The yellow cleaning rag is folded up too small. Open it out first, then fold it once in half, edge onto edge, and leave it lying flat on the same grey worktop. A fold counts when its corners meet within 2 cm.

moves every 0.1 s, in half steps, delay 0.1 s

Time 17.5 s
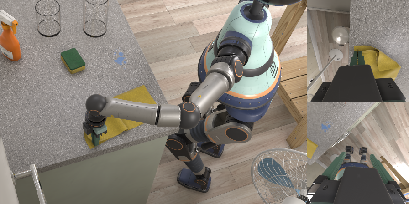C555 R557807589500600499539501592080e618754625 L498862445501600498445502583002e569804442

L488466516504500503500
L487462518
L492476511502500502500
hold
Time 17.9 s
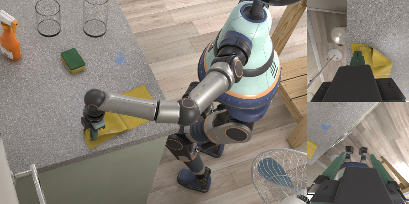C555 R557807589500600499539500592080e618754625 L496857448500600500445500583002e567801444

L500500500
hold
L497498504
L490484513
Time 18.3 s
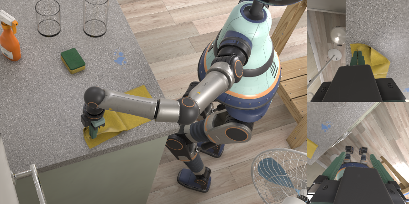C555 R557807589500600499539500592080e618754625 L496855449500600500445500583002e567800444

L482466528e483484520
L474450541500500502500
L467442548497500504500
L462440553497500506500
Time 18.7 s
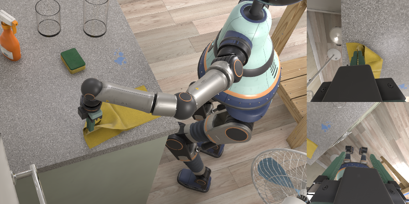C555 R557807589500600499539500592080e618754625 L492849454499600500445499583002e564797448

L462444557499500510500
L459450563498500514500
L454458566497500518500
L451478572499500518500
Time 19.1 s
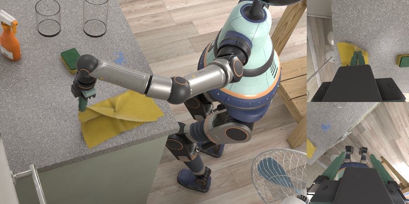C555 R557807589500600499539500592080e618754625 L484837467492600498445497583002e558789457

L449498576501500518500
L452520570504500515500
L454536568506500513500
L457550565507500511500
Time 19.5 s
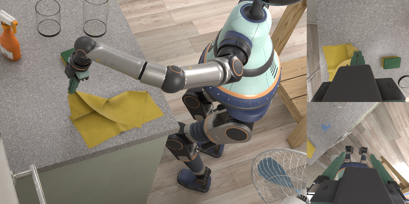C555 R557807589500600499539500592080e618754625 L473836482480598498446490583002e554787465

L461558559507502509500
L464562553509502509500
L467566550508500511500
L474560539508500511500
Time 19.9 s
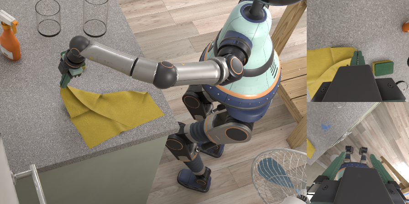C555 R557807589500600499539500592080e618754625 L465848496474596503447483583002e548791471

L482550528507502509500
L487540518505502509500e496508501
L490530513503500507518
L495516509503500505500
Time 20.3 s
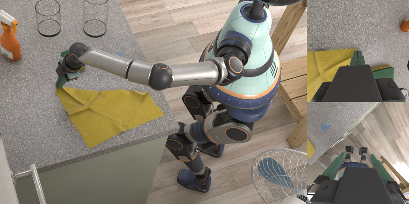C555 R557807589500600499539500592080e618754625 L460859502467594508449475582002e546795472

hold
hold
hold
hold
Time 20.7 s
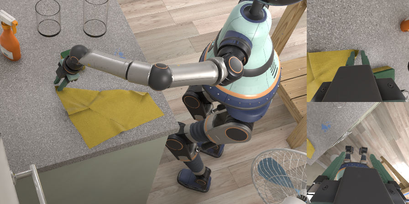C555 R557807589500600499539501592080e618754625 L459861503465593509450473582020e546795472

L492490513498502502505
L487476522498508502508
L496462514496518501500
L515456494492526499500
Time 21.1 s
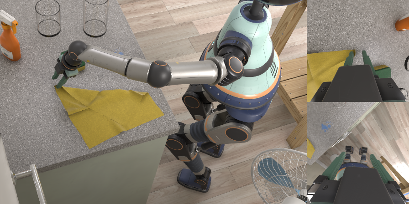C555 R557807589500600499539500592080e618754625 L458859506465593509452473583028e545795474

L536464475487532492500
L549480465486532484500
L554490459485530480500
L557492458487528480500
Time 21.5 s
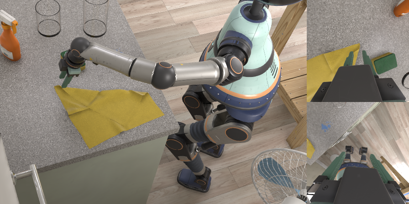C555 R557807589500600499539500592080e618754625 L466851501474596508472484595028e548792471

L557492458487530480500
L559494458489530478500
L559494458491530479500
L560494458491532480500
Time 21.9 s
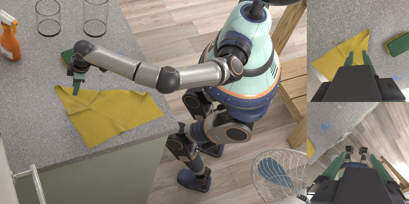C555 R557807589500600499539501592080e618754625 L478850492490599504492496600028e551790466

L563500456494534485500
L567506455497536490500
L572510452499538494500
L573512454498538498500
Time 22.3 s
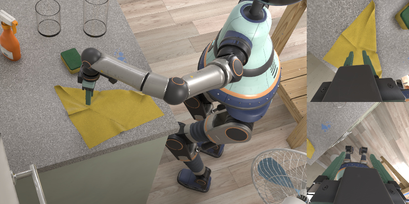C555 R557807589500600499539501592080e618754625 L490850483499600501515499599028e558791456

L571514456498536500500
L566514459500534498500
L557512466500530498500
L542508474500522500500
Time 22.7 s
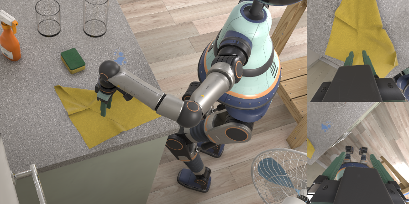C555 R557807589500600499539501592080e618754625 L507853472500600500544500590028e570801442

L522504485500512500500
hold
L500500500
hold
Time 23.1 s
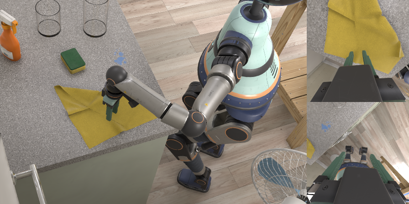C555 R557807589500600499539501592080e618754625 L511853469499600500551500586028e574808438

L500502500500498498497
L502516502498496500500
L501532504498494502496
L501538506498492500500
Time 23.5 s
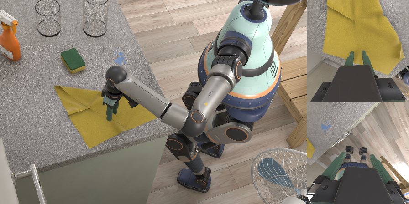C555 R557807589500600499539500592080e618754625 L511855469500600500549500587025e574808438

L501536506500494500500
L501528504500496502500
L502522500
L500512500
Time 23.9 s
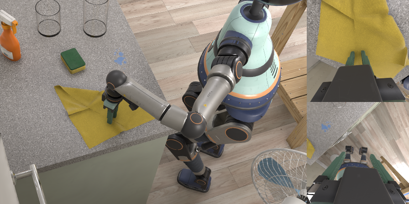C555 R557807589500600499539500592080e618754625 L512863471499600499545502589021e575810437

hold
hold
L502504502500500498490
L503502507500500498490
L503502507500500500491
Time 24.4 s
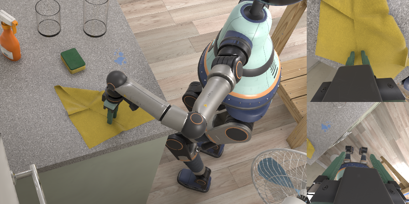C555 R557807589500600499539501592080e618754625 L512863471499600499545501589018e575810437

L502502502500500500495
L502502500500500500495
L502502502
L505492507
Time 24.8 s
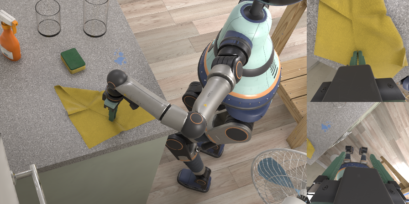C555 R557807589500600499539501592080e618754625 L512863472499600499545501589004e575810437

L508480513
L510468518500500498500
L510464518502500498500
L506476513
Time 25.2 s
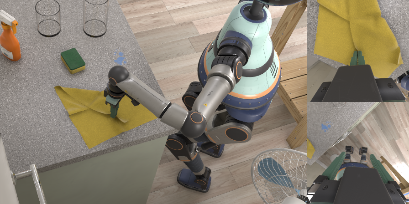C555 R557807589500600499539500592080e618754625 L513860474499600499545501589002e574808438

L501492504
L500498500
hold
hold
L497486518500490500500
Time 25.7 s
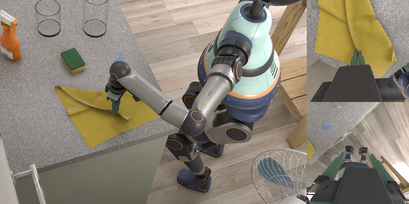C555 R557807589500600499539500592080e618754625 L514856476500600500545500589002e574807438

L493470537500478500500e479470517
L491460549500470500500e474458525
L490460553500466500500
L492456557500464500500
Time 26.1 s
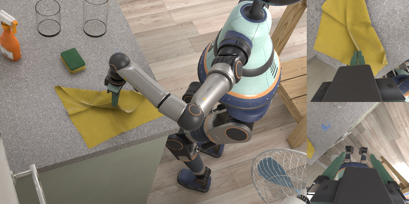C555 R557807589500600499539500592080e618754625 L513851481500600500536500593002e571802441

L493456564500464500500
L494460568500464500500
L498470568500464500500
L498482570500464500500
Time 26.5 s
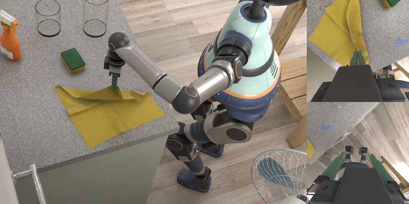C555 R557807589500600499539500592080e618754625 L511841496500600500507500600002e565790450

L498496570500466500500
L498512570502466500500
L498526570502464500500
L498538570500464500500e471492546
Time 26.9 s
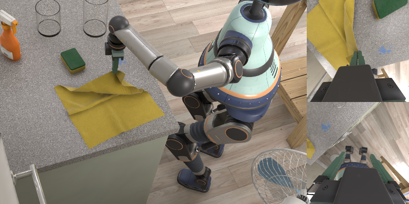C555 R557807589500600499539500592080e618754625 L511840512500600500481500598002e560782459

L498546570500466500500
L499554566500468502500
L499556561502472502500
L499554548502482500500
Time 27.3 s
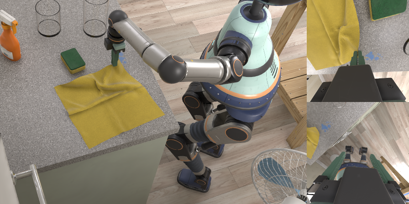C555 R557807589500600499539500592080e618754625 L511850527500600499457501590002e554780471

L499546534502490500500
L500538526
L499528518500500500518
L499514510
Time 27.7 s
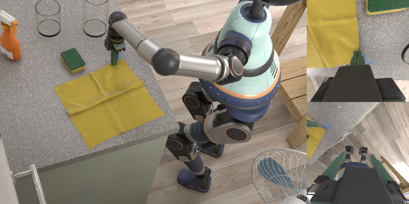C555 R557807589500600499539500592080e618754625 L511860536500600500448500586002e549782478

hold
hold
L498498502500500500504
L492492511
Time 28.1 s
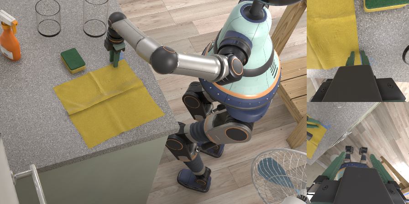C555 R557807589500600499539500592080e618754625 L511862537500600500449500586020e549783479

L487482518500500500503
L490464517
L494450511
L497448506
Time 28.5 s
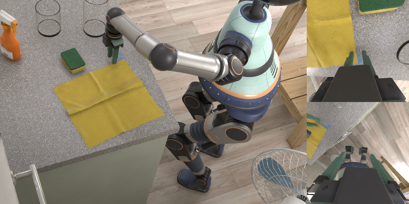C555 R557807589500600499539500592080e618754625 L509858540500600500449500586027e548781482

L498458502
L498474502
hold
L500498500
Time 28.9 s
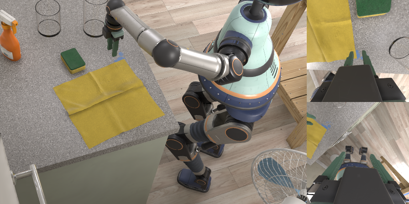C555 R557807589500600499539500592080e618754625 L508849541500600500449500586027e550778483

L500500500
L502502500
L514516500500498500500
L528530500498496500500
L536542501496496497500
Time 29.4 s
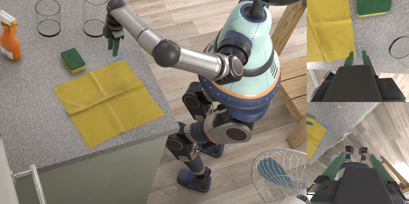C555 R557807589500600499539500592080e618754625 L509850541500600500448500586027e550778483

L538546503498496498500
L528546502498496498500
L514540500e492516499
L506532499
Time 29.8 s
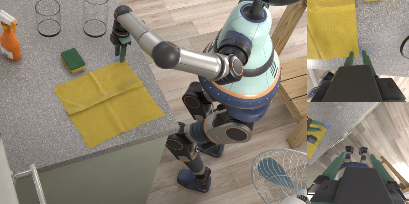C555 R557807589500600499539500592080e618754625 L516859541501600498446502584027e549779482

L500522500
L500510500
L500506500
hold
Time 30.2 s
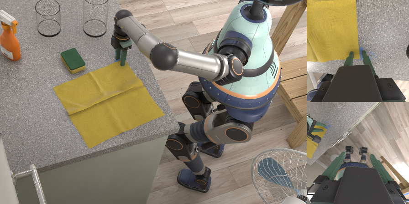C555 R557807589500600499539501592080e618754625 L517863541501600498446502584027e548781482

hold
L505504493500500500485
L508504487500500500473
L508504489
hold
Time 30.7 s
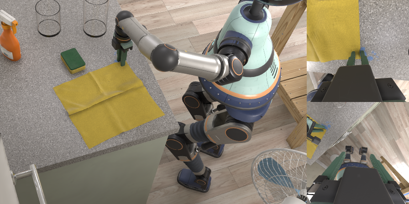C555 R557807589500600499539500592080e618754625 L518863540501600498446502584017e549781481

hold
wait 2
L500502498
L503492492
L508480485502500500500
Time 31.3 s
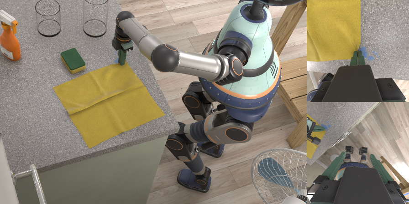C555 R557807589500600499539501592080e618754625 L518863539501600498446502584002e549781480

L513466478
L516456474502500502500
L521446467502502502500
L526440457
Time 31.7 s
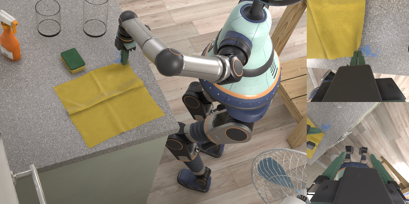C555 R557807589500600499539501592080e618754625 L520858536501600499446501584002e553779474

L529440452
L531440450
L532444448e536510443
L532450444500502498500
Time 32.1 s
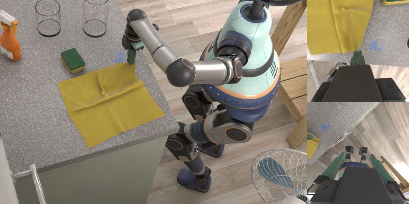C555 R557807589500600499539501592080e618754625 L526846527499600500446499584002e561777462

L529460450
L526468459
L515482478
hold
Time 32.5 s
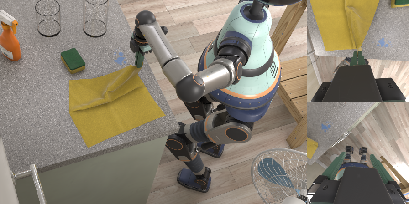C555 R557807589500600499539500592080e618754625 L533835514500600501447499585002e568781452

hold
hold
hold
hold
L516500486500504502500
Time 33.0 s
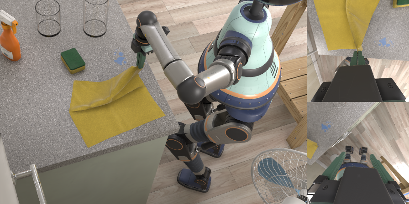C555 R557807589500600499539501592080e618754625 L534834513500600500447500585002e569781451

L535502469500506502500
L547508452500508500500
L548516444500508498500
L545530440
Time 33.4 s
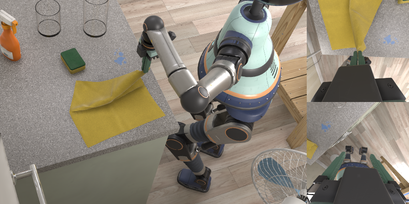C555 R557807589500600499539501592080e618754625 L540835507499600500450499587002e573788445

L539538441
L526530457
L513518478
L508512489
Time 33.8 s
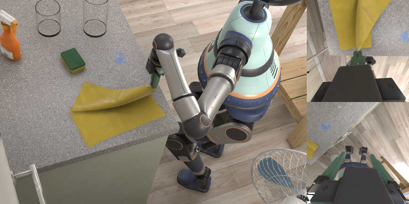C555 R557807588500600499539500592080e618754625 L548841496500600501452499587002e578808436

L505510491
L505510491500502500500
L505510491
L505510491
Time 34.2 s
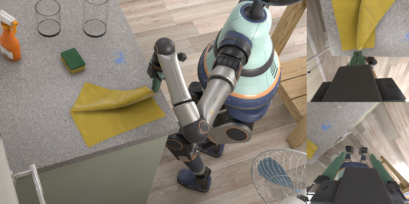C555 R557807589500600499539501592080e618754625 L549844494500600500452500588002e578814435

L505512491e509520495
L505512491e513510492
L506512489e518506490
L508518483e524514489
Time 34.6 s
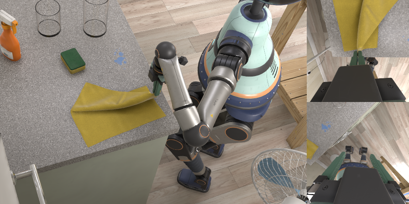C555 R557807589500600499539500592080e618754625 L550846491500600500452500588002e580818434

L516538470e545538484
L521554463e559556482
L519552466e554552489
L514542476e543538494
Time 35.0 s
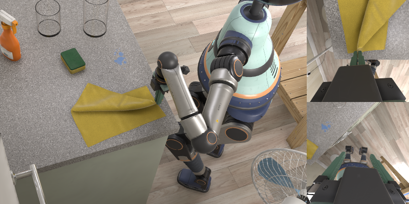C555 R557807589500600499539501592080e618754625 L554854486500600500452500588002e589825432

L510534483
L508526489500500500518
hold
hold
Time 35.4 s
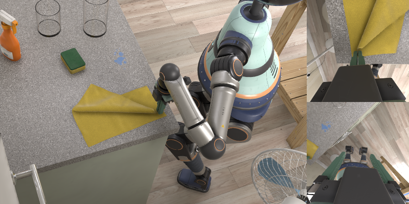C555 R557807589500600499539501592080e618754625 L556861481500600500452500588005e597832431

hold
hold
hold
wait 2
L506492485500502500504e517498496
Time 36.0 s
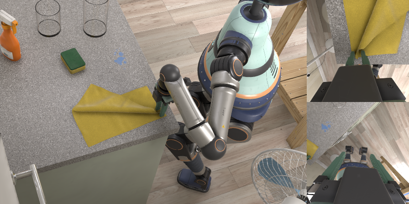C555 R557807589500600499539500592080e618754625 L556862481500600500452500588020e597832431

L512480475500506500507e527488492
L505464482500516500500e511470492
L486456498500526500500e482454495
L459464516500532500500e447460505
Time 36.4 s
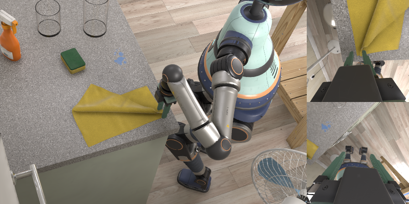C555 R557807589500600499539500592080e618754625 L557856478500600500460500592027e600829430

L439474532500534500500e423462515
L428482538500534500500e418460523
L428486538500534500500e428452522
L426486540500536502500
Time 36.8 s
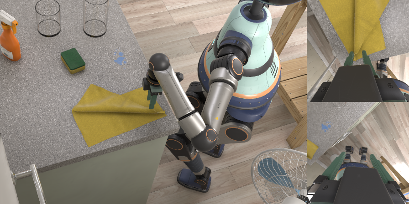C555 R557807589500600499539500592080e618754625 L544851485501600500484500599027e586820432

L424486540500536502500
L424490540500536502500e447442535
L426496538500534500500e453440536
L424500536502534502500e456442540
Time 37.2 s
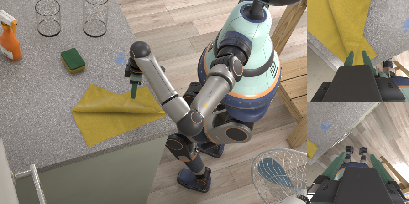C555 R557807589500600499539500592080e618754625 L528848493500600500511500599027e573809439

L425508534502534500500e457450544
L423510531500536502500
L423514533500536502500
L427514532502532500500e458468557
